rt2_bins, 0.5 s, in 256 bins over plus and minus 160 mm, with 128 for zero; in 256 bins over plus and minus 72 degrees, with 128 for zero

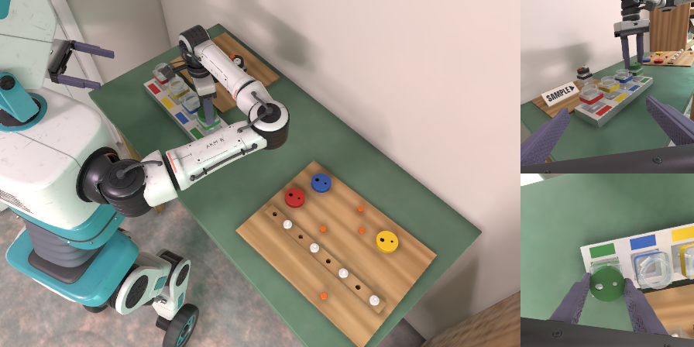R 446 -163 93, 0 0 -100, 71 70 0, 54. L 444 202 118, 33 -92 -21, -94 -33 0, 128. Base. Camera -199 -640 996, 48 23 -84, 43 -90 0

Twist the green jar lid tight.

0 128 127 128 128 128 128 120 128 128 128 128 128 128 0 128 128 128
